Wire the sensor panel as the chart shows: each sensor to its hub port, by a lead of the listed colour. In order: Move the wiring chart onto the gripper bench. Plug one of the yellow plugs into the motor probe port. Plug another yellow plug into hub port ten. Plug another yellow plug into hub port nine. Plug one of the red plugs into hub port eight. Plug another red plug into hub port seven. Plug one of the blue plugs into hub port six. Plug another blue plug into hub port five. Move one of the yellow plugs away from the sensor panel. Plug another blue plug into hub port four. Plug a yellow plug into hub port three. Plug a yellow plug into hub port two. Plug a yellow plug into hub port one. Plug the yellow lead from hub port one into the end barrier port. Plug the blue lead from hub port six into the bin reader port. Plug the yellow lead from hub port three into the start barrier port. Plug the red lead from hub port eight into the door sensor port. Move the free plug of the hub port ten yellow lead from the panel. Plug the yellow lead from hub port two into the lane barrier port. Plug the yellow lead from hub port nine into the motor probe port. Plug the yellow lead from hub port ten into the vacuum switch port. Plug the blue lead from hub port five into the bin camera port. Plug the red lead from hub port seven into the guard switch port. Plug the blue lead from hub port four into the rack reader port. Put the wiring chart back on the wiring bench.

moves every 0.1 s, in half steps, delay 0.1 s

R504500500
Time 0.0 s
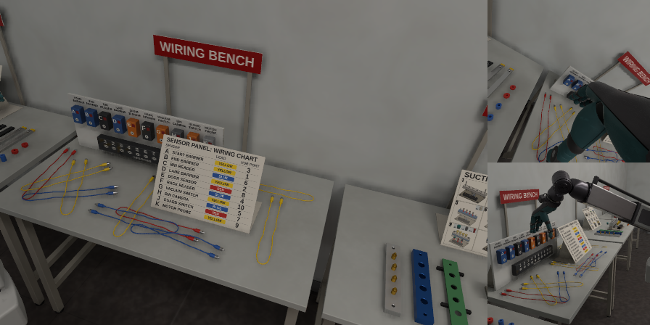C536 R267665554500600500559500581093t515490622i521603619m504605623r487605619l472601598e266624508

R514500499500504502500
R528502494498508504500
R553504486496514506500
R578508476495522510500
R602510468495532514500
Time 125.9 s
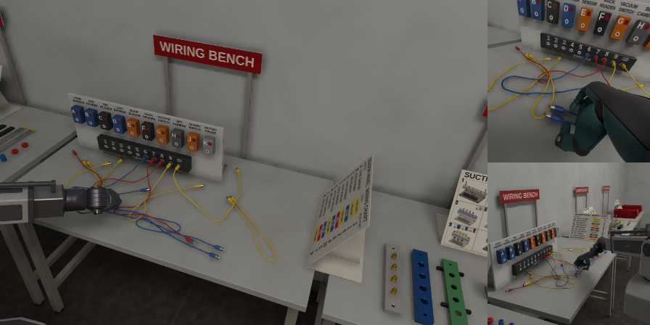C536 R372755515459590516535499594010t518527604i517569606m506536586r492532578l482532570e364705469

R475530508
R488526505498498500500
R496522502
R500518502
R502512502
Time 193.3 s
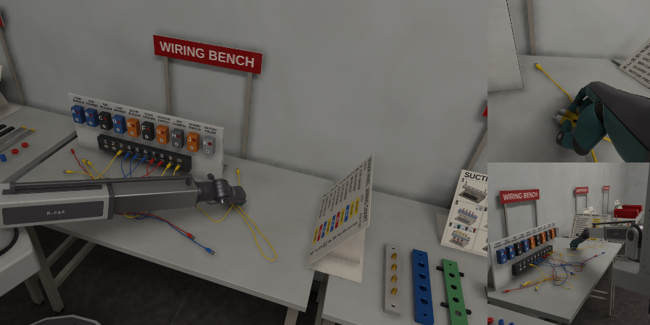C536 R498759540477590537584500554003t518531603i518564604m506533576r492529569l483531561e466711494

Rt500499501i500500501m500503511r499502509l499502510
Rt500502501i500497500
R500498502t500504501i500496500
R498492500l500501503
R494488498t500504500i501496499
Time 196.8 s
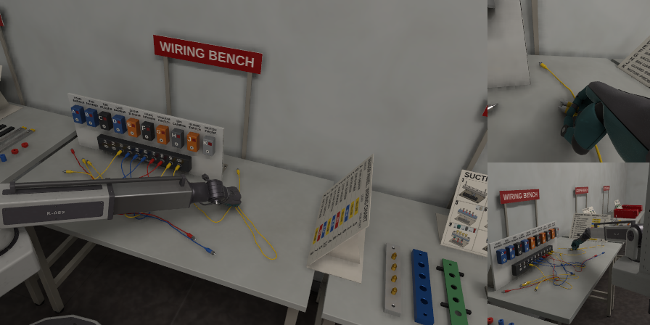C536 R493757537476590537584500554000t517539605i520550602m506536586r491531578l482532570e461709491

R502454502t501505497i500500499m500498496r500499496l502499496
R502464502t501505497m500498496r500499496l501499496
R500482502t501506496m500499496r500499496
Rt501506496i500498498m500499496r500499496l501500497
Rm500499496r500499496l501500497
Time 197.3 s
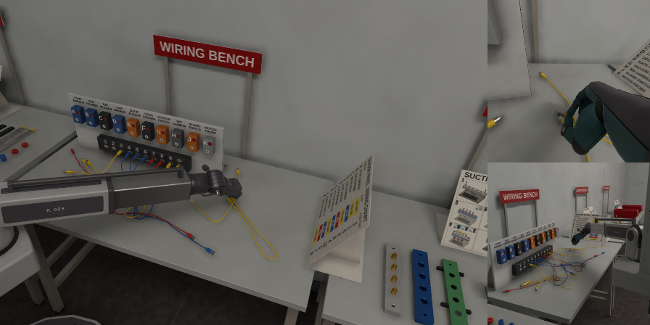C536 R493747537476590537584500554000t517540605i520550601m507533579r491530573l483530563e461701491

Rm500499496r500499496l501500497
Rm500499496r500499496l500500497
Rm500500496r500499496
R502500500r500500496l500500498
Rm500500497l500501499
Rm500500497r500500497
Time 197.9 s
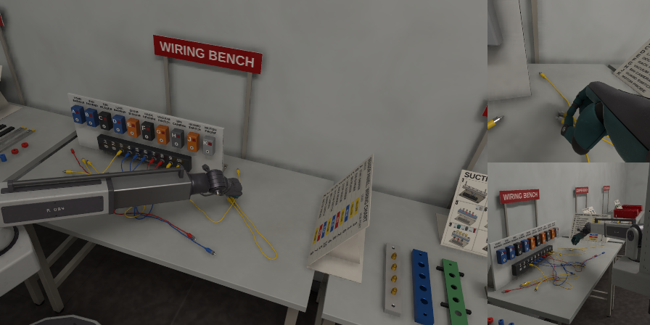C536 R493747537476590537584500554000t517541604i520551601m507532572r492528566l483530557e461701491

Rr500500497
Rr500501497
R502500500r500501498
R510492493500502500500t501502498i500501501m500501503r500501501l500500502
R519484484t500495500i499509503m500502510r500499505l500500507
R532486475502502498500t500490499i497516504m500501512r499501510l500500509
R540496471500504498500t500488500i498515504m499503512r499501507l500501511
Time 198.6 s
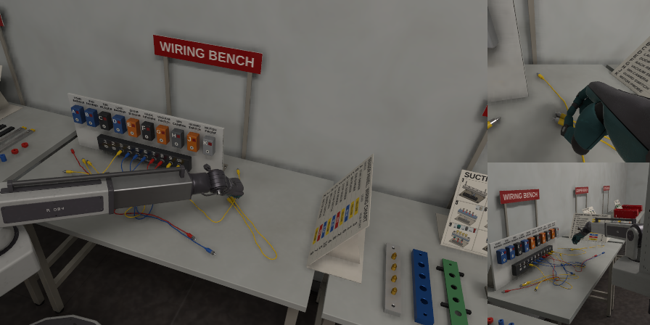C536 R495745536477590537585500553000t517540604i520553601m507533573r492529566l483531559e463699490

R536510473500504500500r500501505
R525520482500502502500t500495501i499504501m499503504r500501503l500501506
R513518489m500501503r500501503l500501502
R504506496498502500500t500499500l500501502
hold
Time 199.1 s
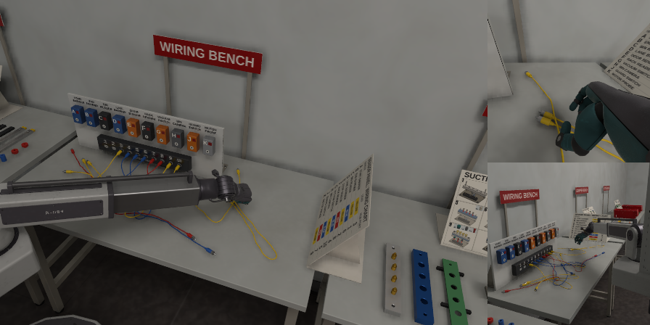C536 R503748530477589538586500551009t517528604i517568605m506536586r492530577l482532569e469701485

hold
R493508509
R485518517
R474530528500498500500
R469538535
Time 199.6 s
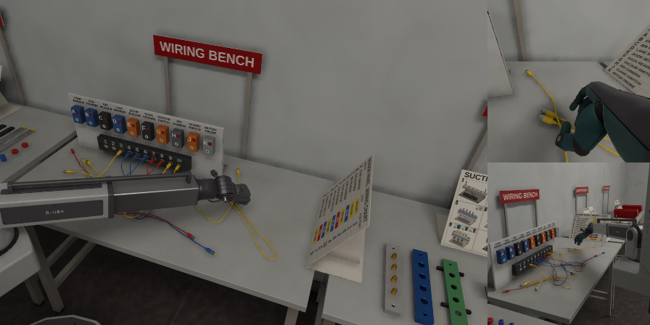C536 R501749531478590538586500551010t517527604i517568606m506536587r492531578l482532570e467702486

R469542537
R474540530
R483538519
R493532509
R498526500
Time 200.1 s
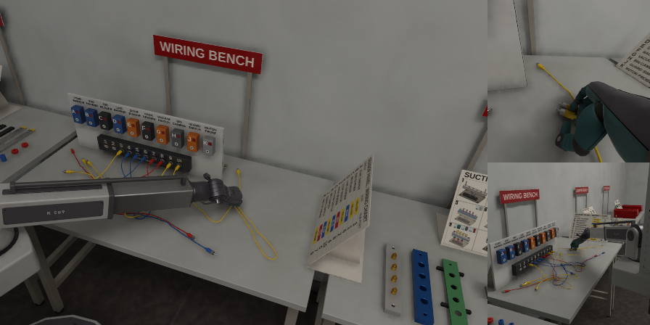C536 R494760539477590538586500551009t517527604i518567605m506536587r492531578l482532570e461711493

R502520500
Rt500502500i500499501
Rt500505500i500497501
Ri500497501
R500514502t500504500i500497501
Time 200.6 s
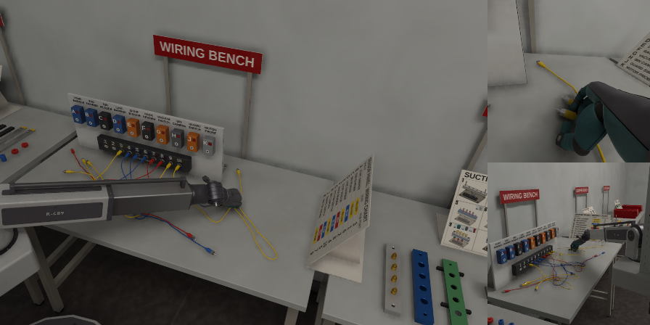C536 R494762539479590538586498551006t517529604i519564604m506536587r492531578l482532570e461714493

Rt500503500i500497501
Ri500497500
Rt500499500i500500501
Rt500502499i500497499m500500499r500500499l501500500
Rt500504498i500495498m500498496r500499496l501499496
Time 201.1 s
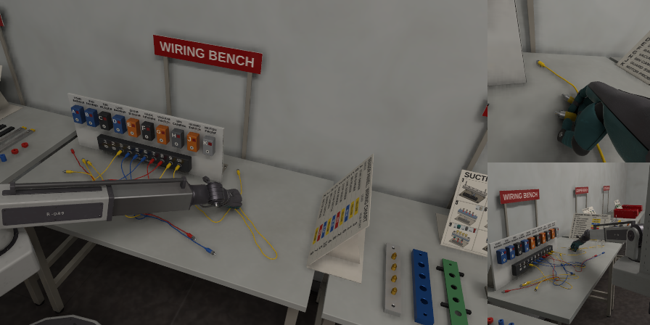C536 R494762539479590538586499551000t518533604i519559604m506536587r492531578l482532570e461714493

Rt500505498l502499496
Ri501495498m500498496r500499496l502499496
R496508500m500498496r500499496l502500496
R494506498m500498496r500499496l501499496
R490504497t500504498m500499496r500499496l501499496
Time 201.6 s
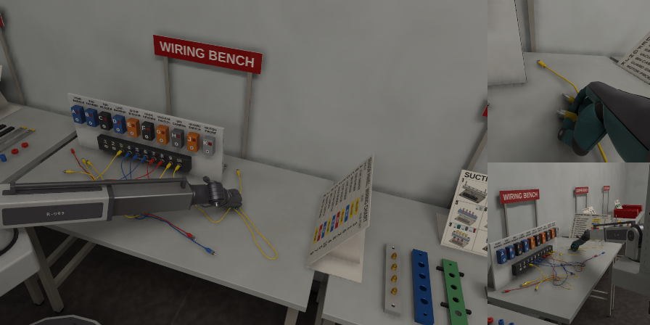C536 R494763539478590538586499551000t518535603i519559604m506533582r492530574l483531565e461714493

R490504495t499503499m500499497l500499497
R492506497t499501499i500497499m500501500r500500499l500500501
R498506498t499498501i500501500m500501503r500501503l500501505
Rt499496500i499505501m500504507r499502506l499501505
Rt499495501i499505501r499502506
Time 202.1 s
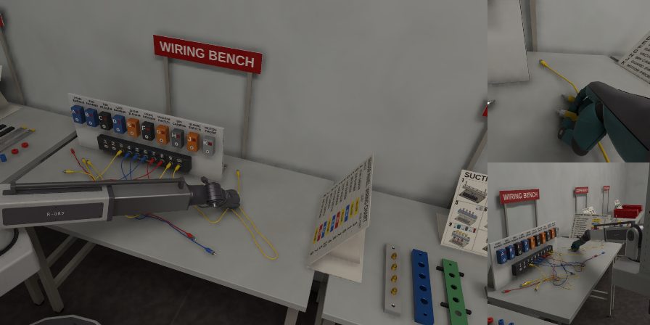C536 R492763538478590538586500551000t519535604i519560604m507532579r492529571l483530562e459714492

Ri499505501m500504506l499500503
Rt499496502i499505502m500503505r500501503l500501505
Rm499502505
Rt498497501i499504502
Rt498497501i499504502l500501502
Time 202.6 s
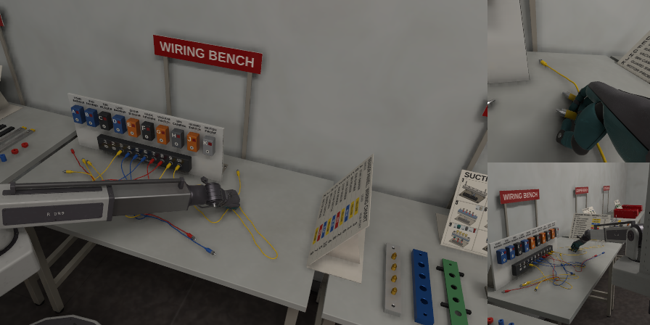C536 R492762538478590538586500551004t518531604i518564604m506537588r491531578l482532569e459714492

Rt499499501i500501502m500500499
Rt499503501i500497501r500500499
hold
Rt499504500i500496500m500499499
Rt500504500i501495499
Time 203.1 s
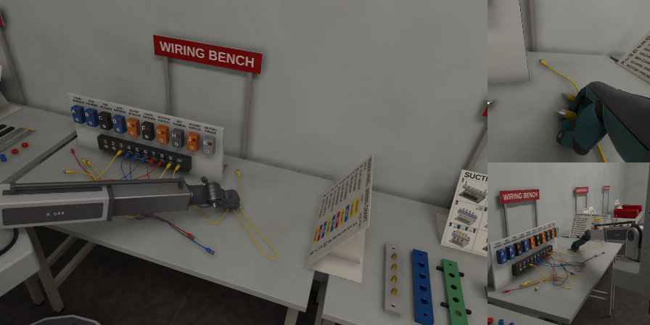C536 R492762538478590538586500551002t518532604i518562604m506537587r491532579l482532570e459714492

R500506502i500499500
R500502502t499500499i500498499
R500496502t500503499i501496498m500499497r500499496l501500498
R500490502t500504498i501494497m500498496l501499496
R502478502t500503499i500496498m500498496r500499496
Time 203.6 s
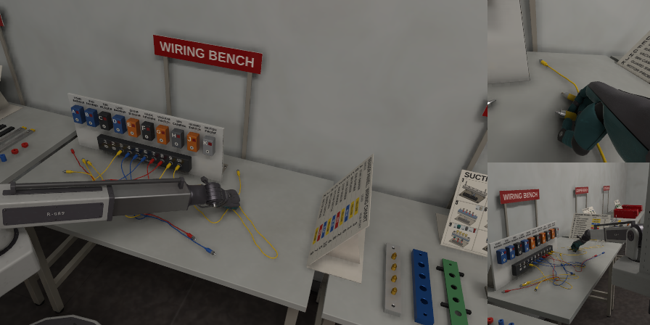C536 R492762538477590538586500551000t518534604i519560604m506536586r491532578l482532570e459713492

R504468502t500502499i500497499m501498496r500499496l501499496
R502458500m501499496r500499496
R500448500r500499496l501500497
R500448500m500500497r500499496
R502456500
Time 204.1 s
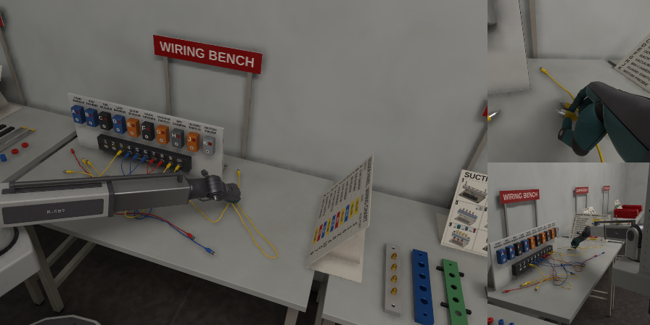C536 R492753538477590538586500551000t518535604i519560605m507534580r491530573l483531564e459705492

R502476500
hold
hold
hold
hold
